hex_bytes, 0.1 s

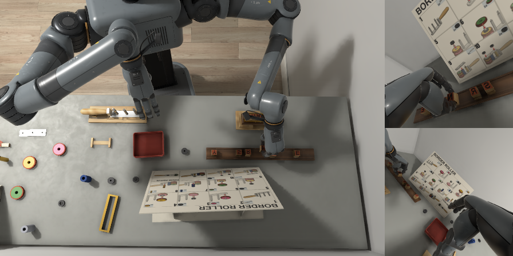R -144 833 325, 0 100 0, 25 0 -97, 96, tips 17 -13 122, 29 106 123, 6 107 125, -18 107 121. L 265 1038 197, 0 100 -1, -24 1 97, 6, tips 16 -29 123, 25 -59 125, 6 -45 64, -14 -42 56. Base. Camera 1107, -1 97 26, 100 1 0

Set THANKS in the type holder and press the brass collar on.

8008008008008008000008008008008008008008008008008008008007CB88579280080D7FEFFF800800800800800800800800800800800800800800800
